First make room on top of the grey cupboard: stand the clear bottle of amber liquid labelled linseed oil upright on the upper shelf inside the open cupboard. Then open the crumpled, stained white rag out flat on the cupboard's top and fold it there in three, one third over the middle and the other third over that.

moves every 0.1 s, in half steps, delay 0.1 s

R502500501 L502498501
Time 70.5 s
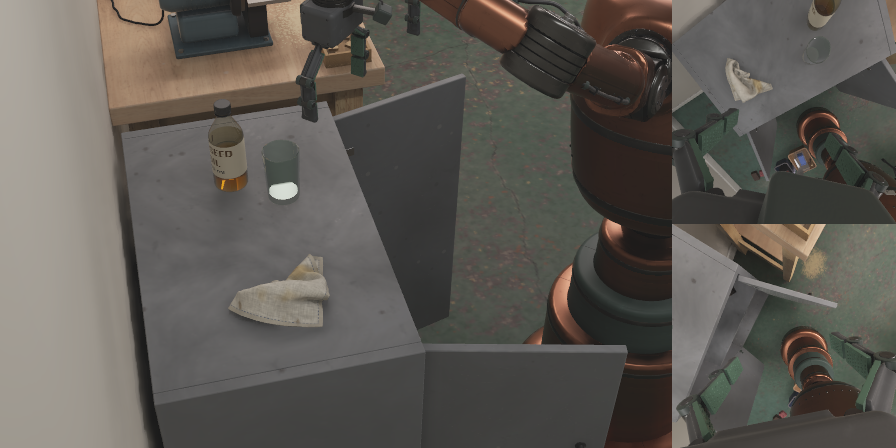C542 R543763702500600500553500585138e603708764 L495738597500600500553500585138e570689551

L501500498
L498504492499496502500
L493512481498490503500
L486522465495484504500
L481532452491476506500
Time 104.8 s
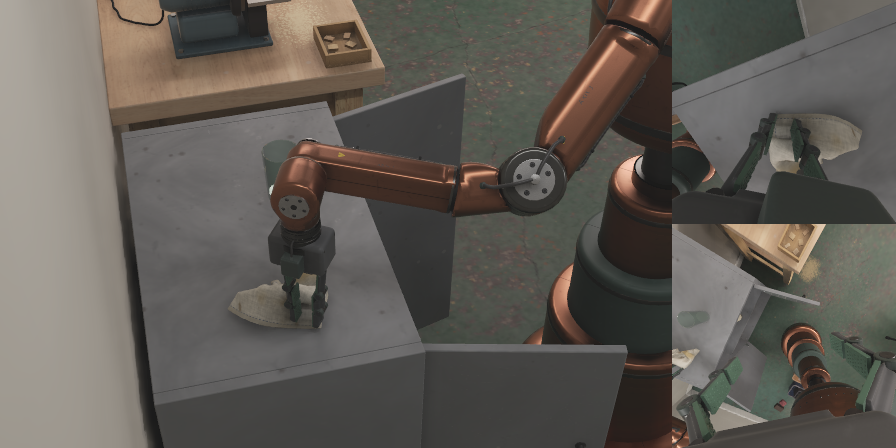C542 R543713702500600500553500585138e606665759 L481812545500600500406500534027e571750554

hold
L500498500
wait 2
L500500500
L503502499
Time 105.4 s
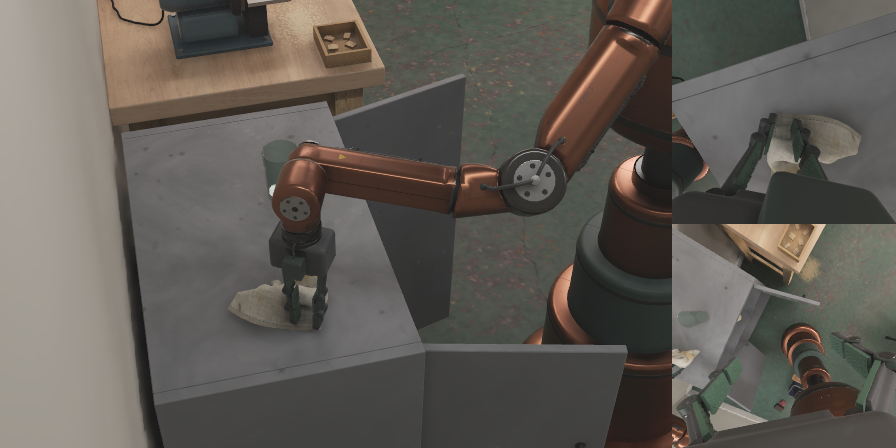C542 R543713702500600500553500585138e606665759 L481813545499600500405500531027e571750554

L503504499
L501506498
L500508500
L500508500
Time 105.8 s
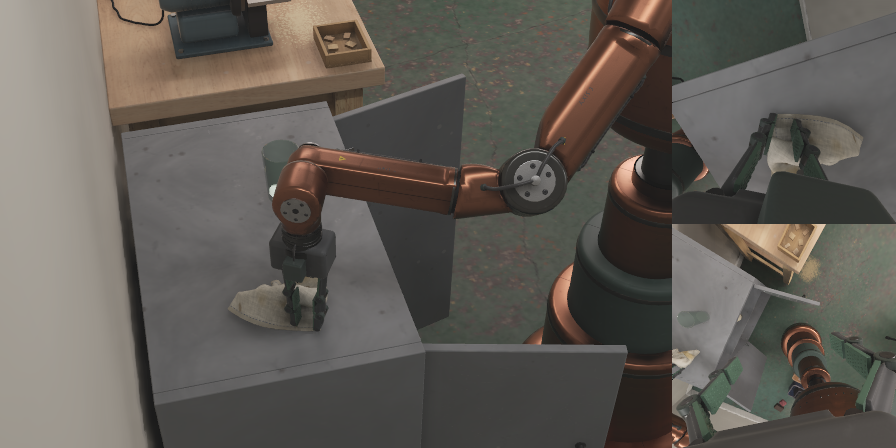C542 R543713702500600500553500585138e606665759 L481814545499600500405500531027e571750554

L502508501
L502498501
hold
hold
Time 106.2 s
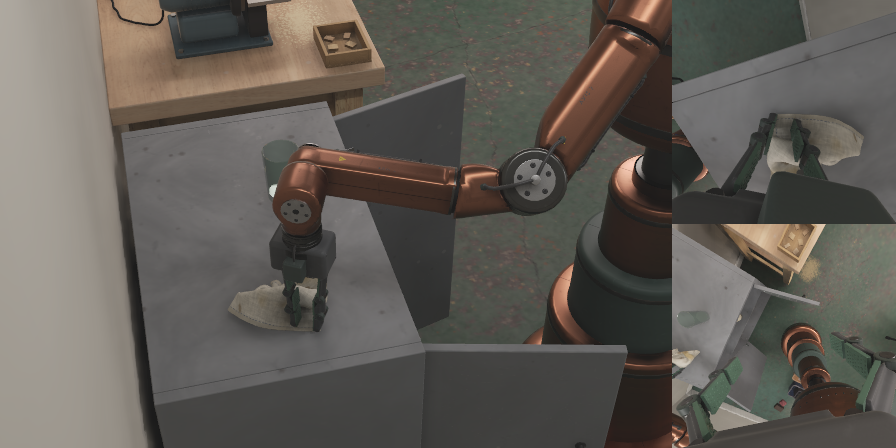C542 R543713702500600500553500585138e606665759 L481814545499600500405500531027e571750554

hold
hold
hold
L502500501
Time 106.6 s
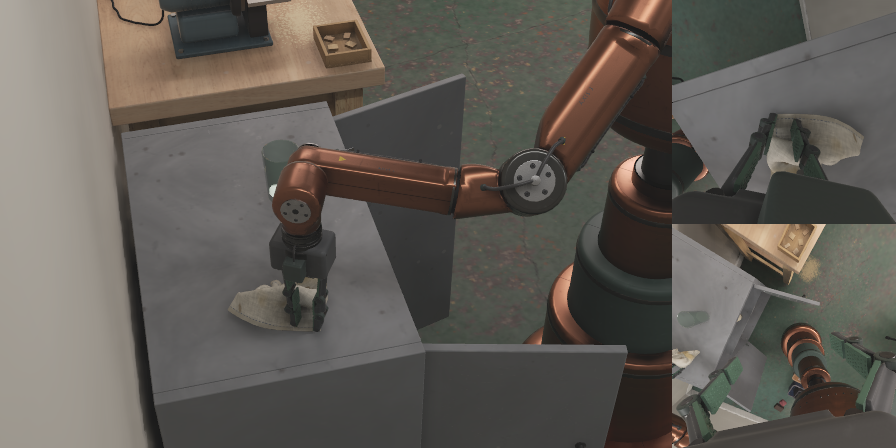C542 R543713702500600500553500585138e606665759 L481814545499600500405500531027e571750554

L502504501
L502506501
L502508501
hold
L502506501501500498500
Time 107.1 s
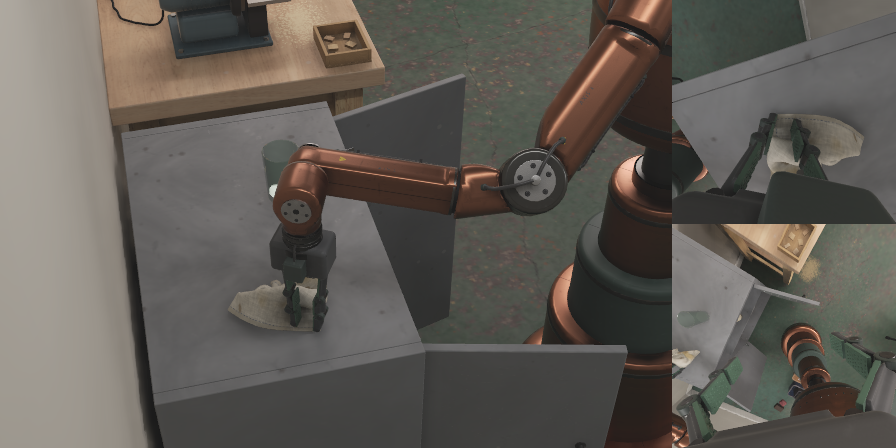C542 R543713702500600500553500585138e606665759 L481814545499600500405499531027e571751554

hold
hold
L502508501500500500496
hold
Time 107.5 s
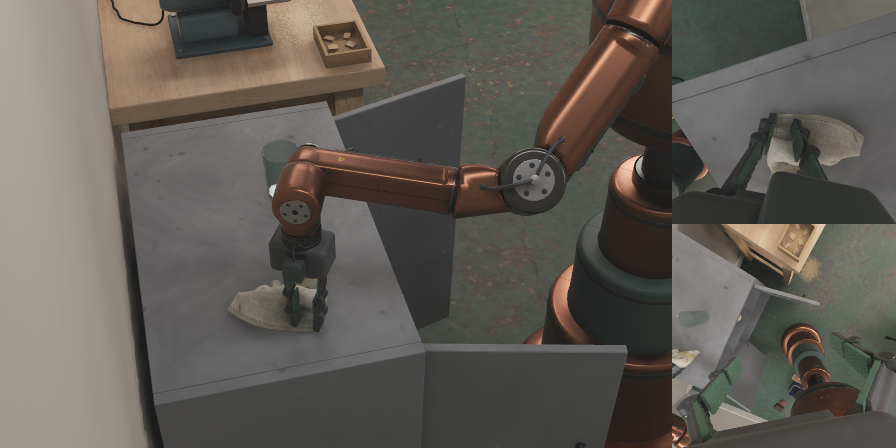C542 R543713702500600500553500585138e606665759 L481814545500600500405500531027e570750555

L502506501
hold
hold
L502508501
hold
L502506501
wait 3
L502508501
hold
L502506501
hold
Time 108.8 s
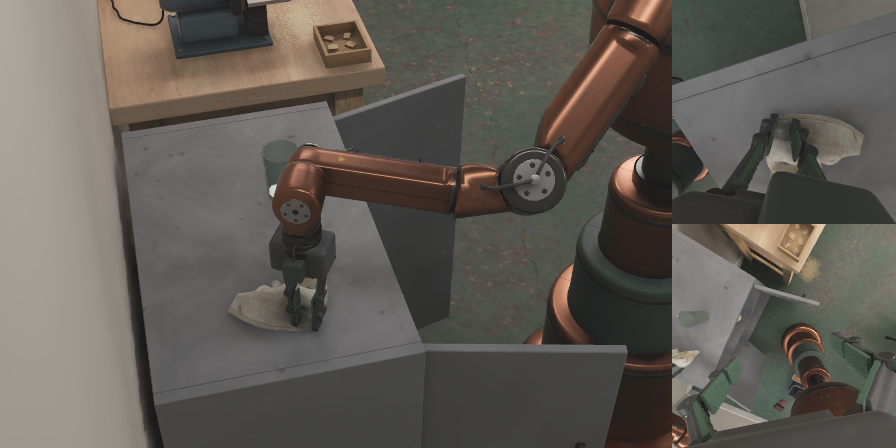C542 R543713702500600500553500585138e606665759 L481814545499600500405499531023e570750555

hold
L502508501
hold
hold
L502506501
hold
hold
L502508501
hold
L502506501
hold
hold
L502508501
hold
hold
L502506501
hold
hold
L502508501
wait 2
L502506501
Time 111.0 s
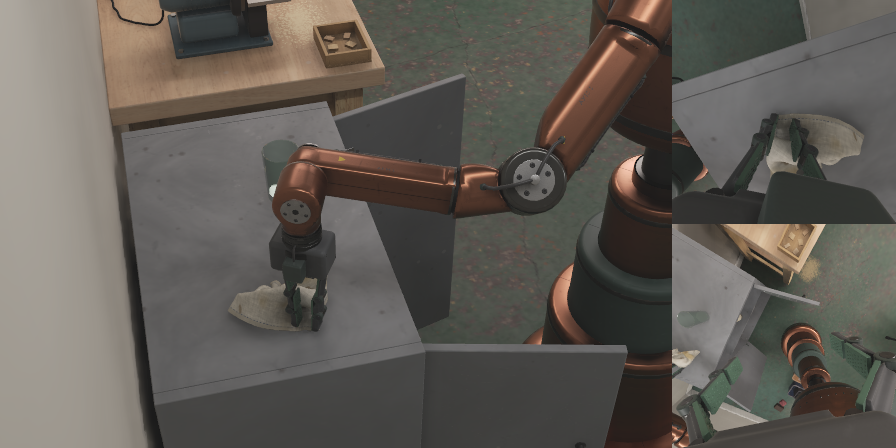C542 R543713702500600500553500585138e606665759 L481814545499600500405499531023e570750555

hold
hold
L502508501
hold
hold
L502506501
hold
hold
L502508501
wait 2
L502506501
hold
L502508501500500500497
hold
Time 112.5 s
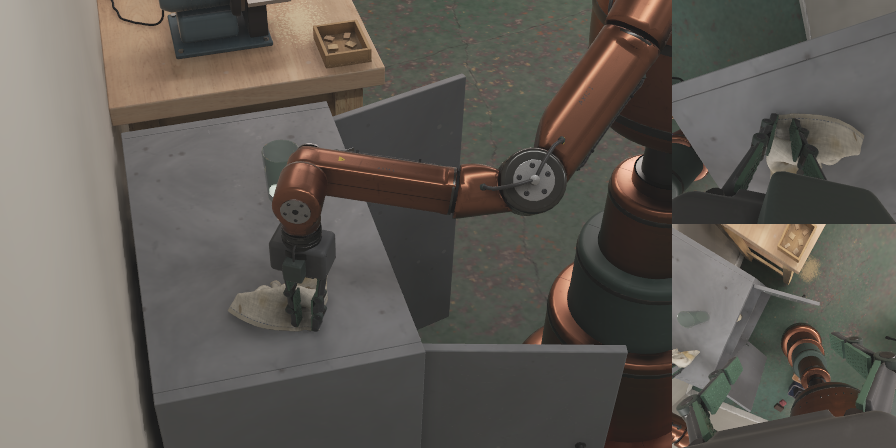C542 R543713702500600500553500585138e606665759 L481814545499600500405499532020e571750555

L502506501
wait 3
L503508499
hold
hold
L502506501
hold
hold
L502508501
hold
hold
L503506499
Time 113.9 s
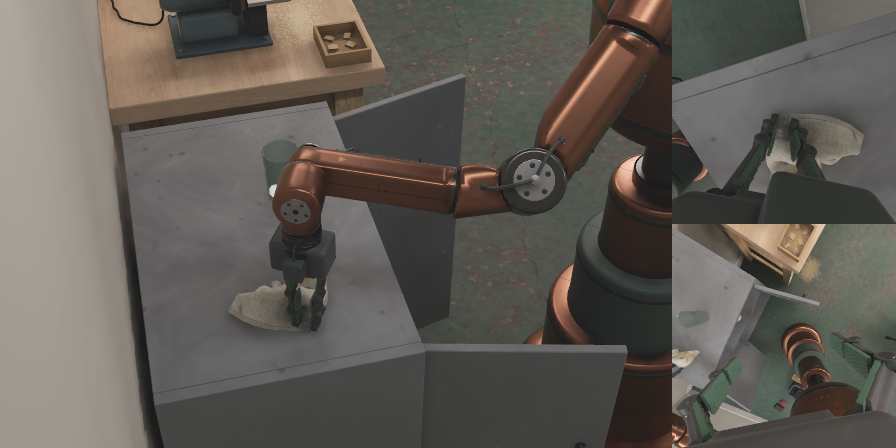C542 R543713702500600500553500585138e606665759 L481814545499600500405499532020e571751555

hold
hold
L502508501
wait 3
L503506499
hold
hold
L502508501
hold
hold
L502506501
hold
L503508499
hold
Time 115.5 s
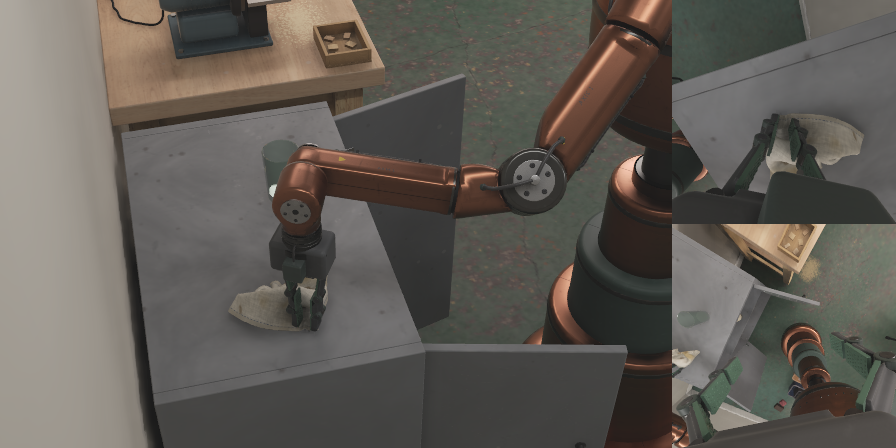C542 R543713702500600500553500585138e606665759 L481814545499600500405499532020e571751555

hold
L502506501
hold
hold
L502508501
hold
hold
L503506499
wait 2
L502508501
hold
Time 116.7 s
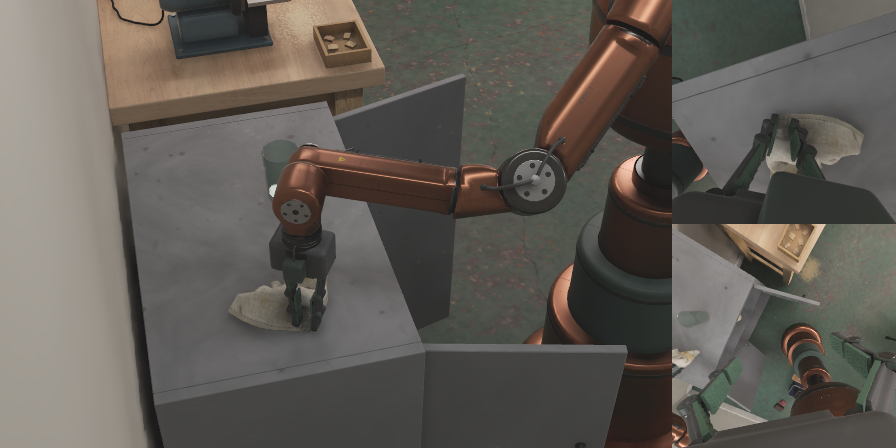C542 R543713702500600500553500585138e606665759 L481814545499600500405499532020e571751555

hold
hold
L503506499
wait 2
L502508501
L502508501501500498497
hold
L503506499
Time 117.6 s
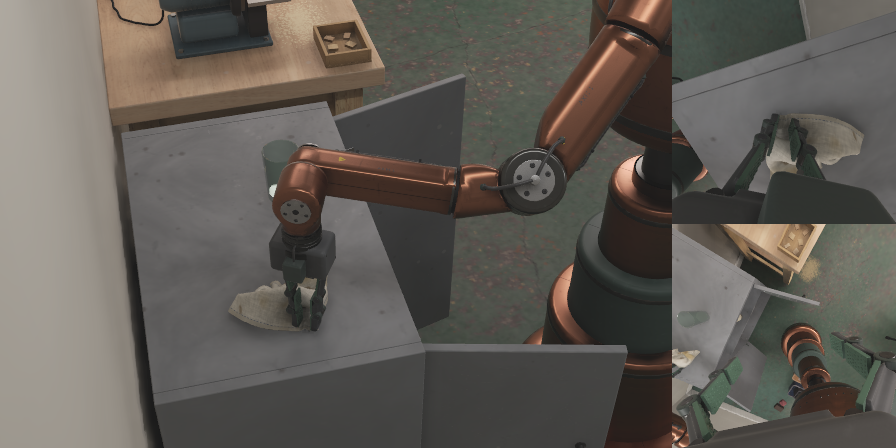C542 R543713702500600500553500585138e606665759 L481814545500600500405500532017e570750555

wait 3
L502508501
hold
hold
L503506499
hold
hold
L502508501
hold
hold
L503506499
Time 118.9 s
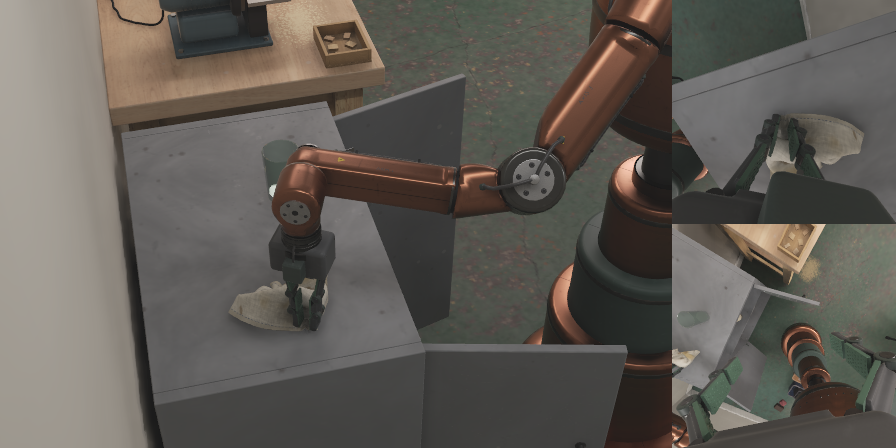C542 R543713702500600500553500585138e606665759 L481814545500600500405500532017e570750555

hold
hold
L502508501
hold
hold
L503506499
hold
hold
L502508501
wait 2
L503506499
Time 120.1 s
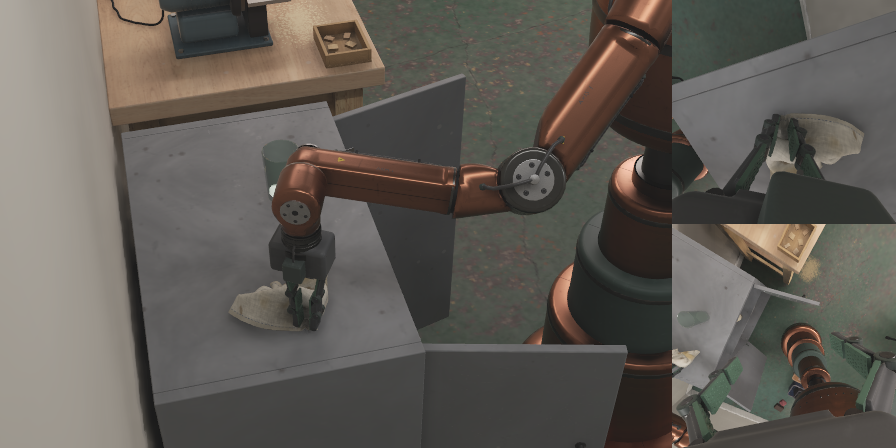C542 R543713702500600500553500585138e606665759 L481814545500600500405500532017e570750555

hold
hold
L502508501
hold
hold
L503506499
hold
hold
L502508501
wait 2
L503506499
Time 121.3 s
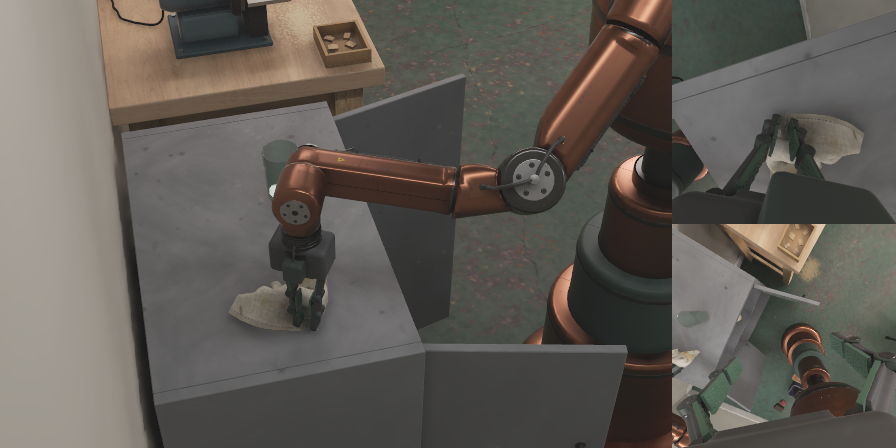C542 R543713702500600500553500585138e606665759 L481814545500600500405500532017e570750555

hold
hold
L502508501
hold
hold
L503506499
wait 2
L502508501
hold
L502506501500500500496
hold
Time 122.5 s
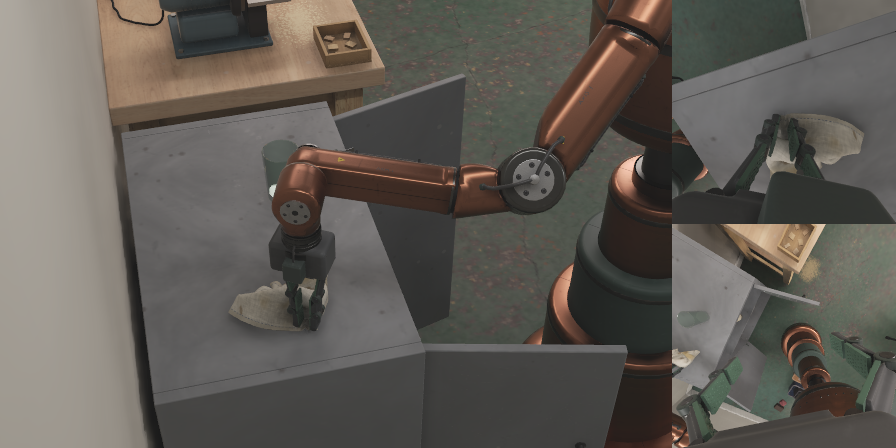C542 R543713702500600500553500585138e606665759 L481814545500600500405500532017e570750555

L503508499
hold
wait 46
L503508499498500499497
hold
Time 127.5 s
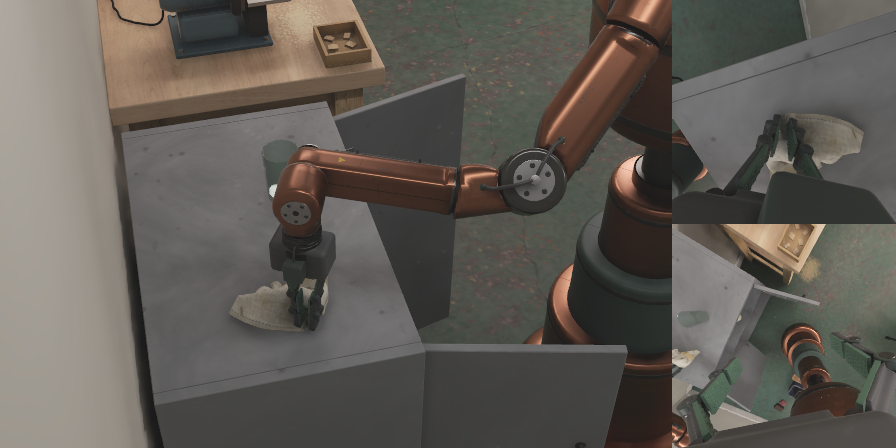C542 R543713702500600500553500585138e606665759 L481814545499600500405499532013e570751555

hold
L502506501
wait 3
L502508501
hold
hold
L502506501
hold
hold
L502508501
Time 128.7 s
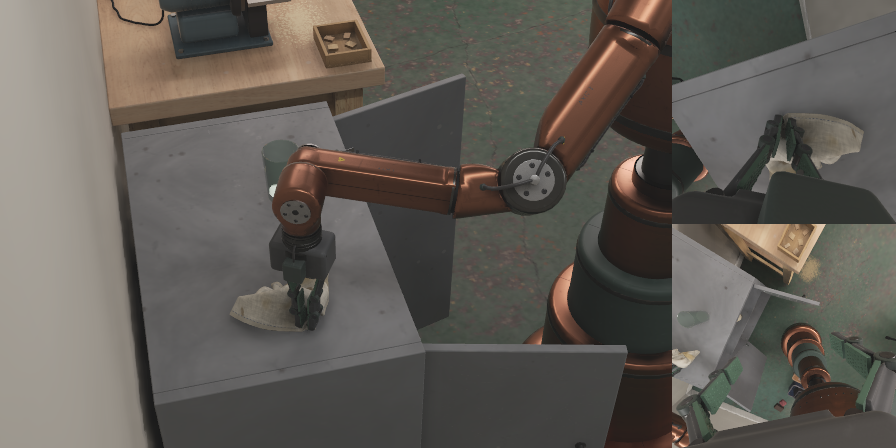C542 R543713702500600500553500585138e606665759 L481814545500600500405500532010e570751555

hold
hold
L502506501
hold
hold
L502508501
hold
hold
L502506501
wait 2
L502508501
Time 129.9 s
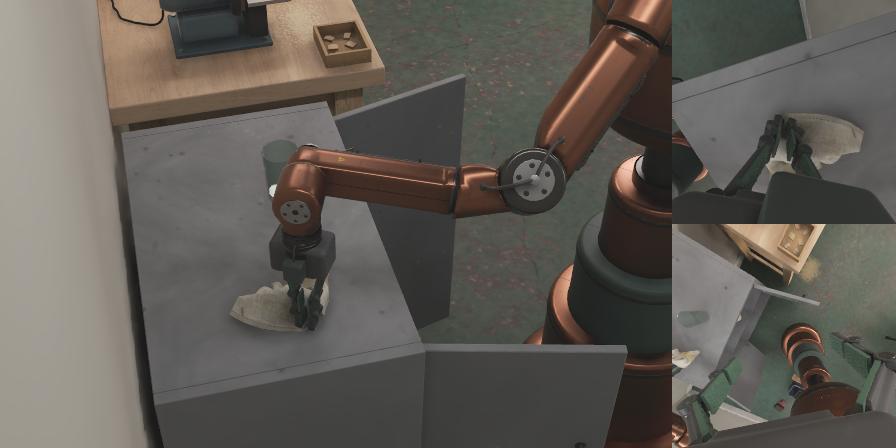C542 R543713702500600500553500585138e606665759 L481814545500600500405500532010e570751555

hold
hold
L502506501
hold
L502508501
hold
hold
L502506501
hold
hold
L502508501
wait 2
L502506501
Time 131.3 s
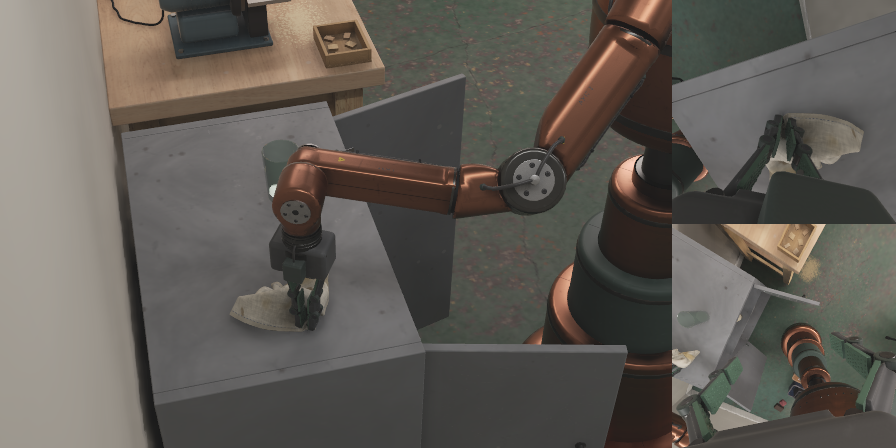C542 R543713702500600500553500585138e606665759 L481814545500600500405500532010e570751555

hold
hold
L502508501
hold
hold
L502506501
hold
L502508501
hold
hold
L502506501500500500497
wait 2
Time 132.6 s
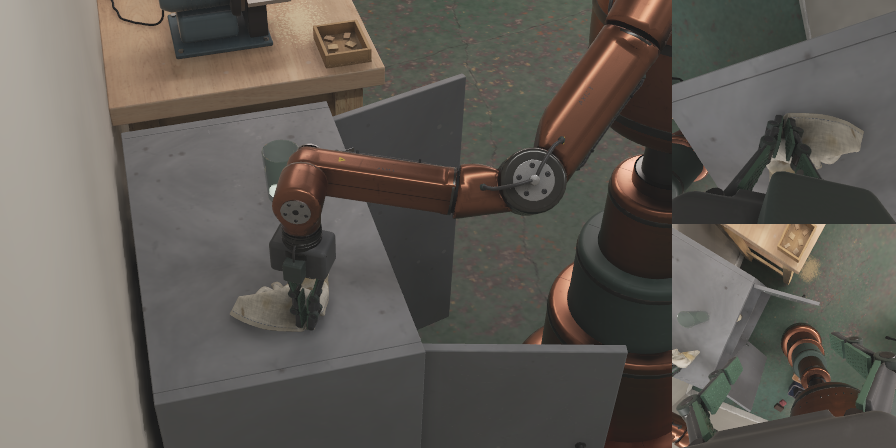C542 R543713702500600500553500585138e606665759 L481814545499600500405500532004e571751555

L503506499501500498505
L503506499501500498503
hold
L502508501
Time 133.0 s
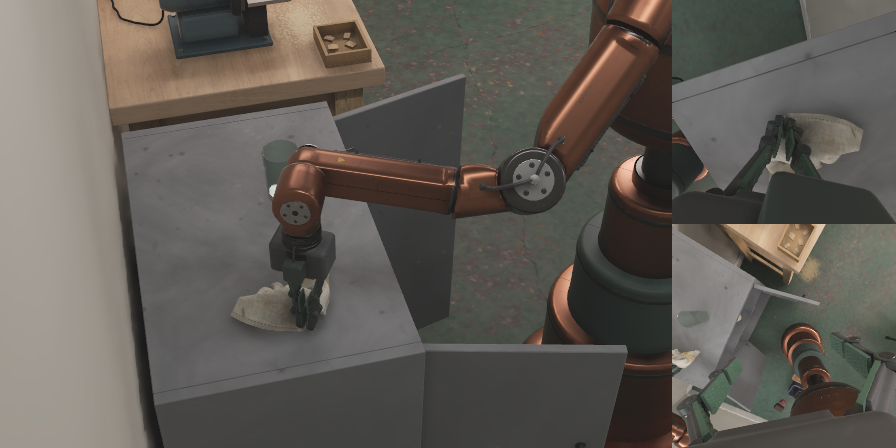C542 R543713702500600500553500585138e606665759 L481814545500600500405500532004e570751555

L500508500500500500495
hold
L502506501
hold
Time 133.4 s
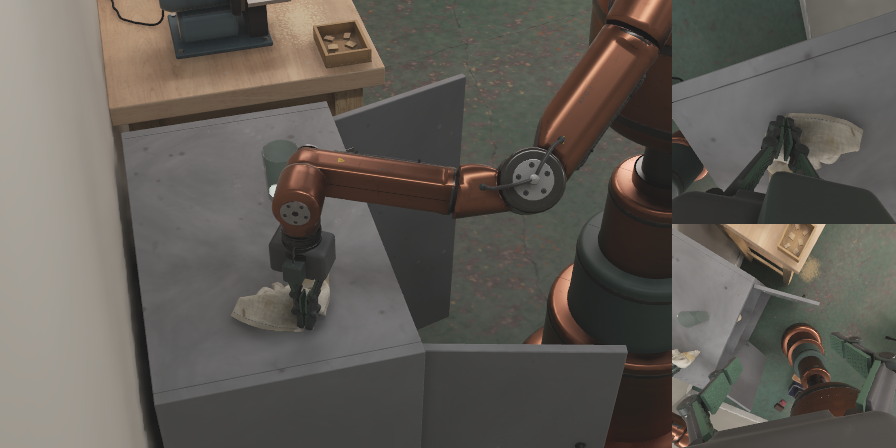C542 R543713702500600500553500585138e606665759 L481814545500600500405500532002e570751555

hold
hold
hold
hold
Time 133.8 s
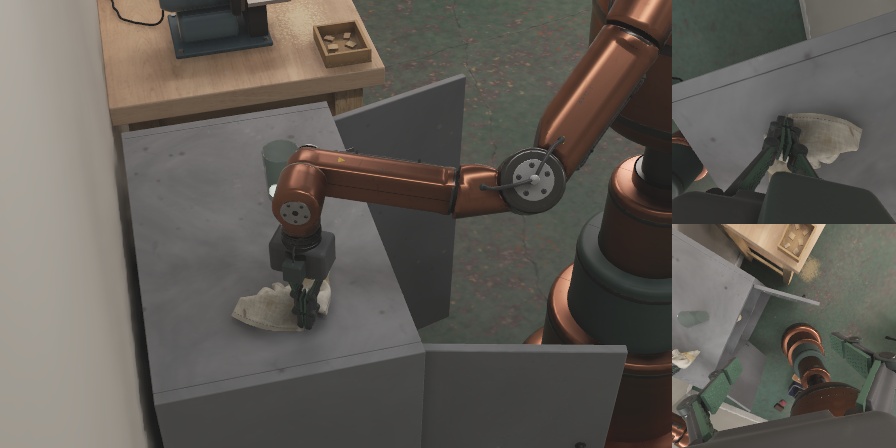C542 R543713702500600500553500585138e606665759 L481814545499600500405499532004e570751555

L502510501
hold
hold
hold
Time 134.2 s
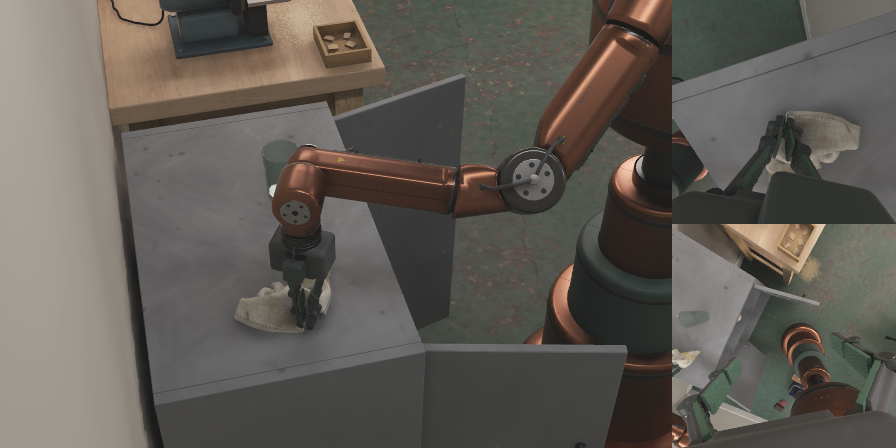C542 R543713702500600500553500585138e606665759 L481814545500600500405500532003e570751555

hold
hold
hold
hold
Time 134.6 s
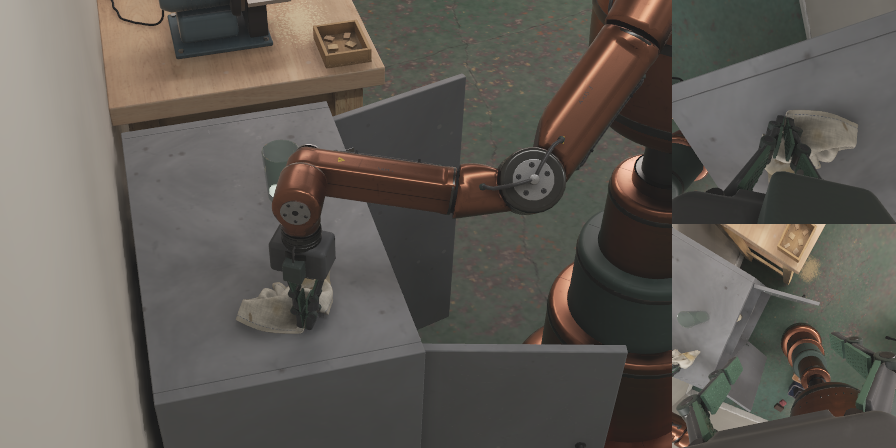C542 R543713702500600500553500585138e606665759 L481814545500600500405500532004e570751555

hold
hold
hold
hold
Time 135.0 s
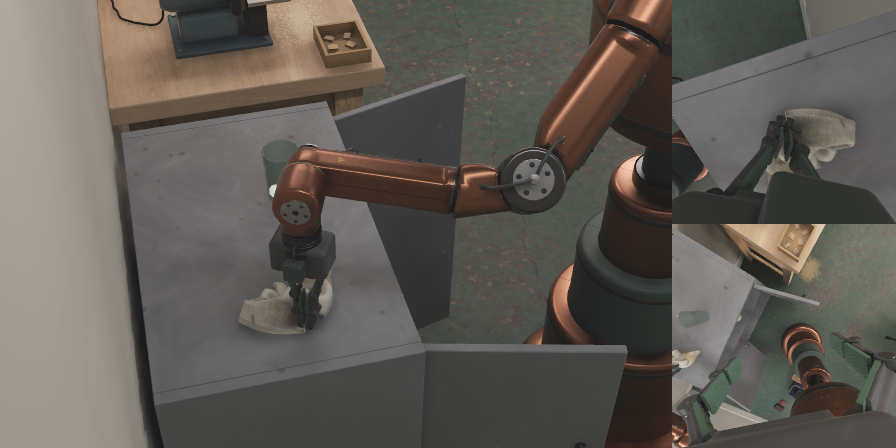C542 R543713702500600500553500585138e606665759 L481814545500600500405500532001e570751555

hold
hold
hold
hold
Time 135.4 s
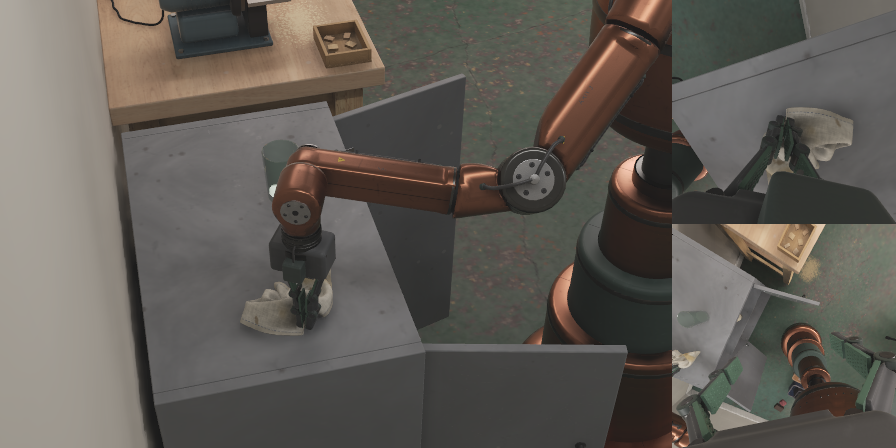C542 R543713702500600500553500585138e606665759 L481814545499600500405499532003e570751555

hold
hold
hold
hold
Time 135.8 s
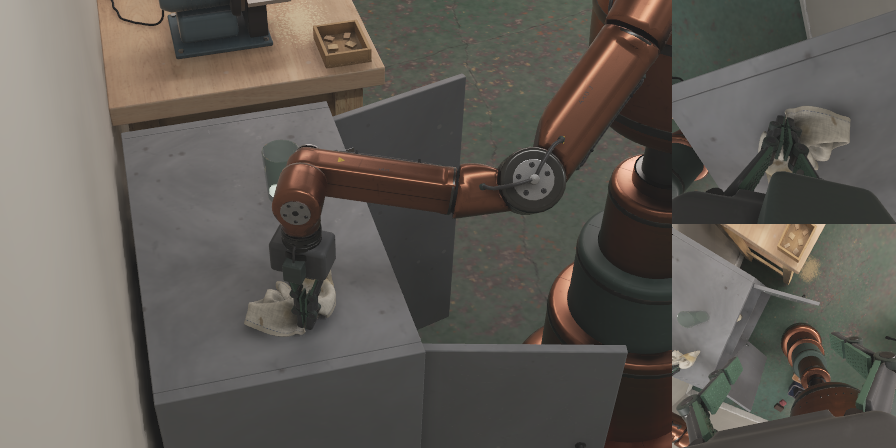C542 R543713702500600500553500585138e606665759 L481814545500600500405499532006e570751555

hold
hold
hold
hold
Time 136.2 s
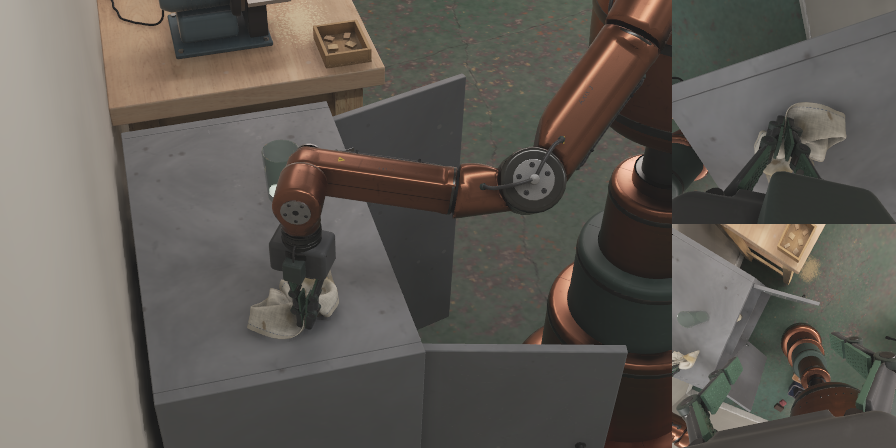C542 R543713702500600500553500585138e606665759 L481814545499600500405499532000e570751555

hold
hold
hold
hold
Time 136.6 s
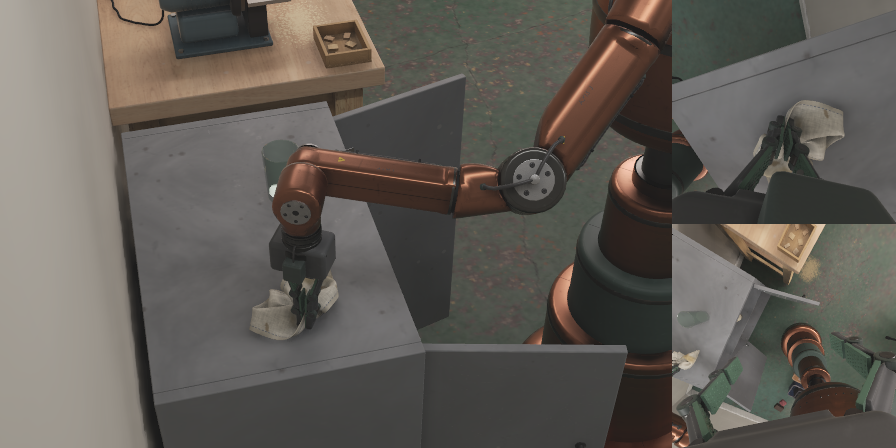C542 R543713702500600500553500585138e606665759 L481814545499600500405499532005e570751555

hold
hold
hold
hold
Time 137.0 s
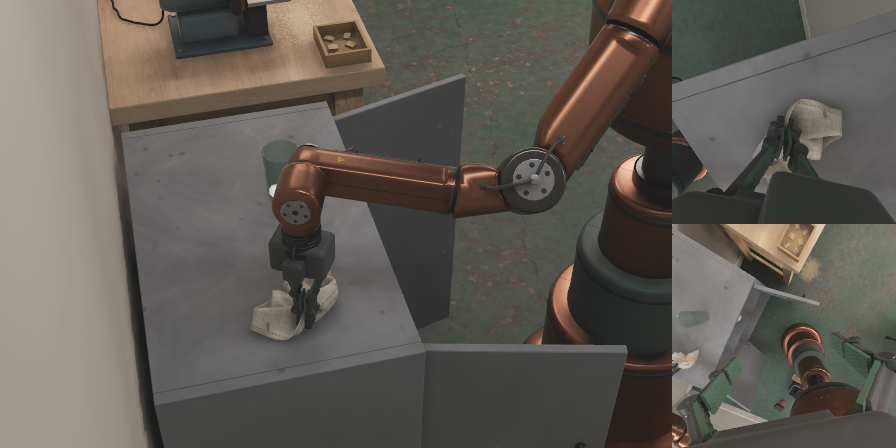C542 R543713702500600500553500585138e606665759 L481814545499600500405499532004e570751555

hold
hold
hold
hold
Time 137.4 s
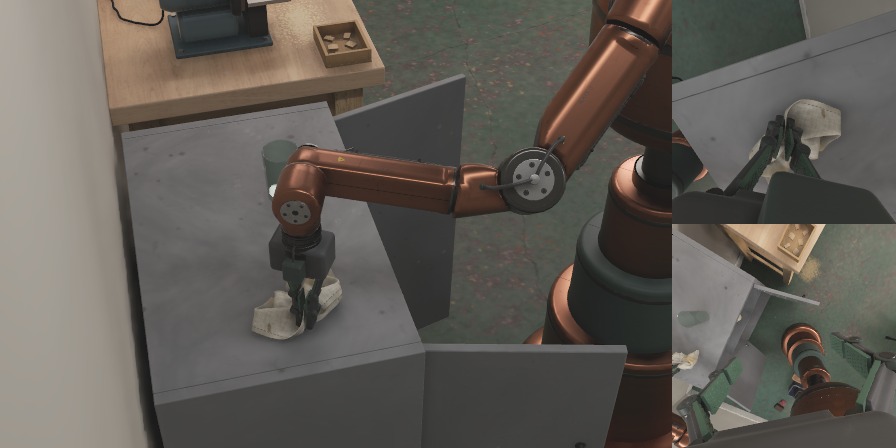C542 R543713702500600500553500585138e606665759 L481814545500600500405500532000e570751555

hold
L498502499500500500500
hold
hold
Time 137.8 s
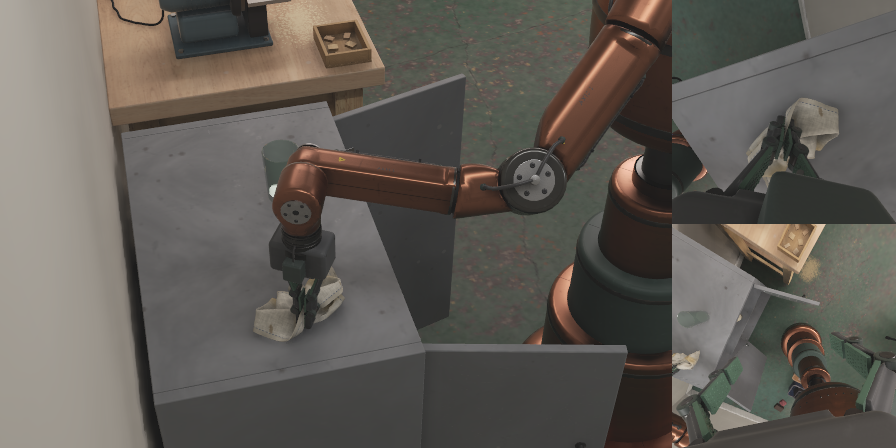C542 R543713702500600500553500585138e606665759 L481814545499600501405499532006e570751555

hold
hold
hold
hold
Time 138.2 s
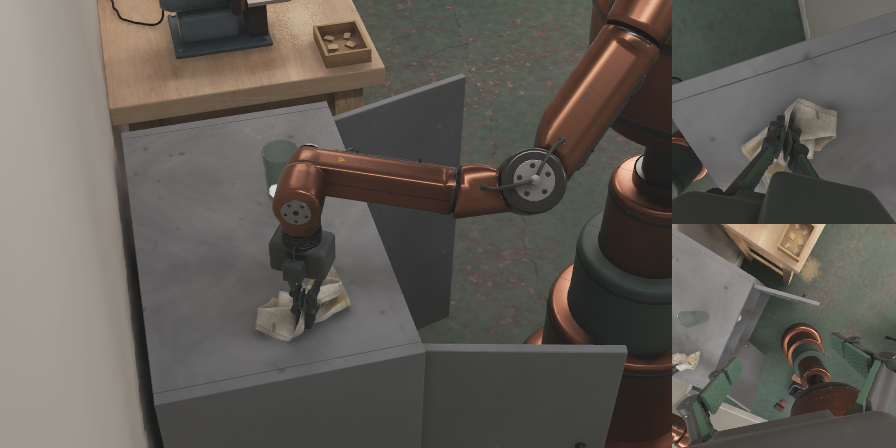C542 R543713702500600500553500585138e606665759 L481814545499600501405499532004e570751555

hold
hold
hold
hold
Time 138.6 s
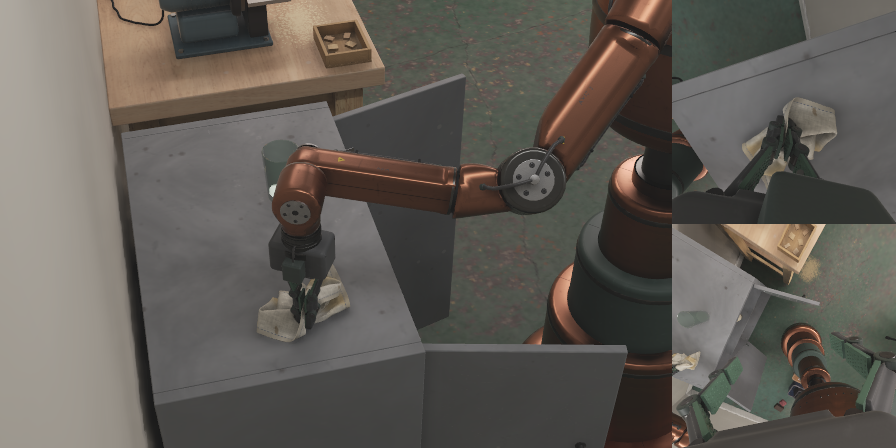C542 R543713702500600500553500585138e606665759 L481814545499600500405499532006e570751555

hold
hold
hold
hold
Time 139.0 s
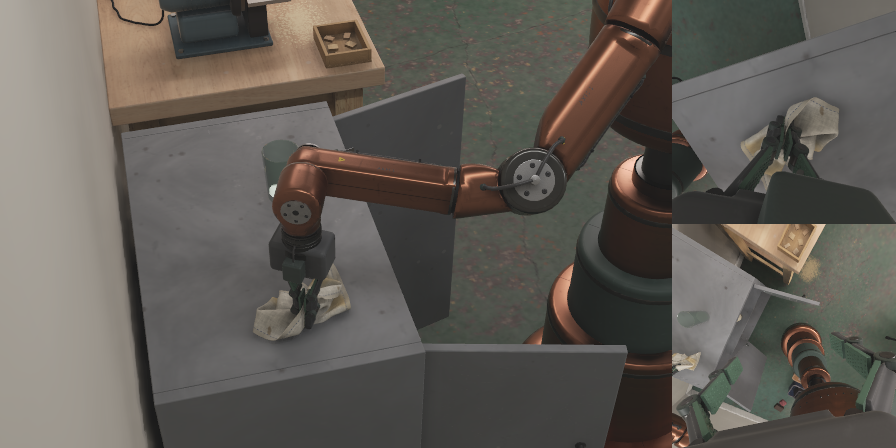C542 R543713702500600500553500585138e606665759 L481814545499600500405499532001e570751555

hold
hold
L500494500
L500484500
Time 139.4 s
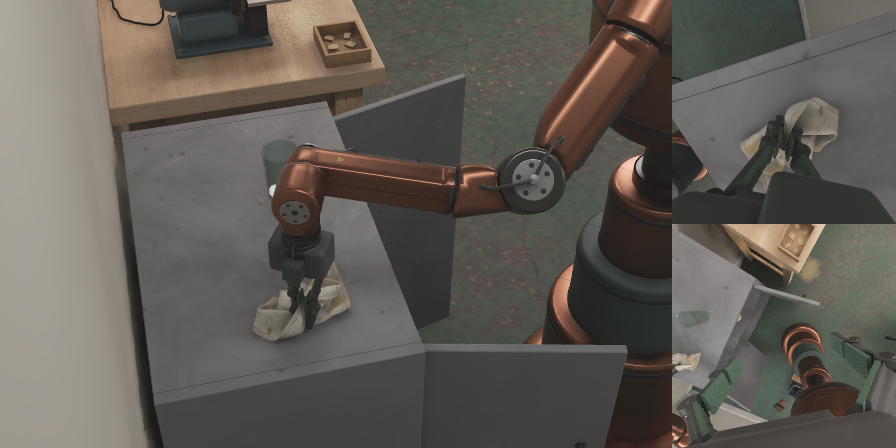C542 R543713702500600500553500585138e606665759 L481814545499600500405499532000e570750555

L496468502
L495454504
L493442507500500500500
L490436508
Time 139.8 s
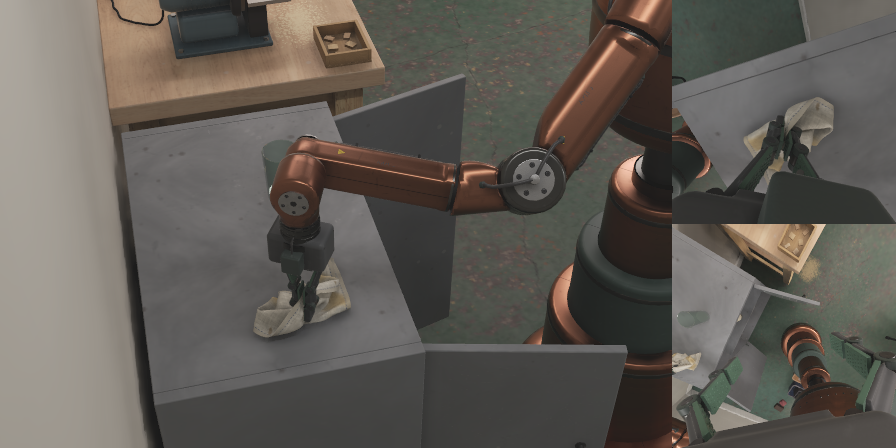C542 R543713702500600500553500585138e606665759 L480807545499600500405499532006e570749554

L492434509
L490430508
L491430511499498502500
L491430511
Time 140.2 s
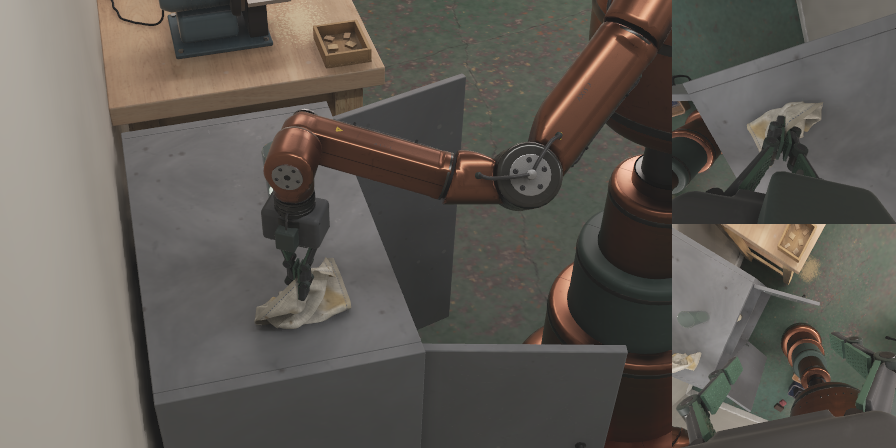C542 R543713702500600500553500585138e606665759 L479795547499600500405499531006e567746553

L490434515501498506500e494476484
L486434515500498507500e497466472
L486438515499496509500e501460465
L483438515499496509500e499458468
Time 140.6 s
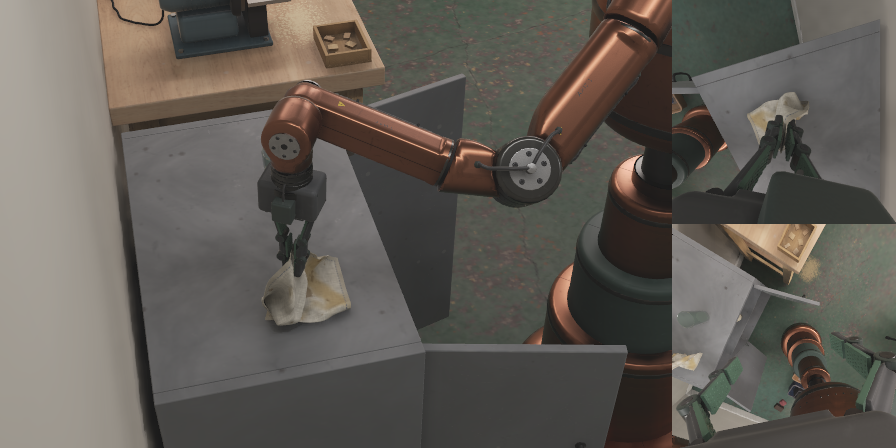C542 R543713702500600500553500585138e606665759 L477783549495600500405495530001e566741549

L482436517501496510500e496454469
L483436520501498510500e496452469
L483434520501498510500e496450469
L483436520501498510500e495448473
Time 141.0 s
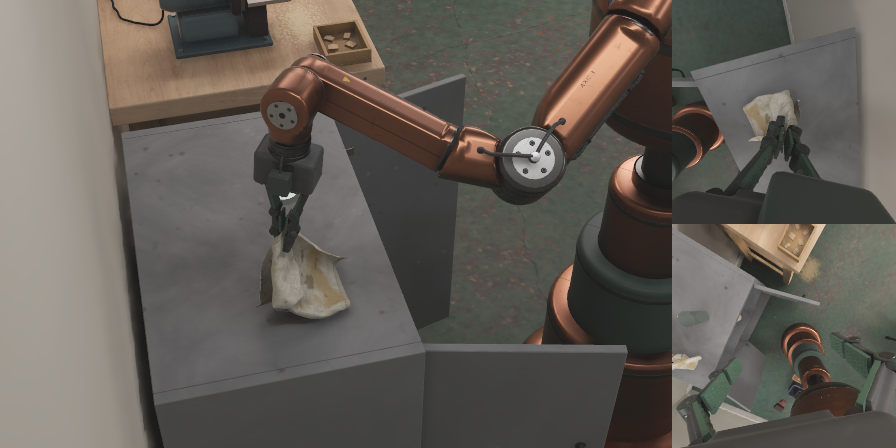C542 R543713702500600500553500585138e606665759 L473772552489599499405489528002e566733544

L482436522502496508500e494446475
L485438524502496508500e493446477
L482436524501496510500
L483438523501498510500e491456487
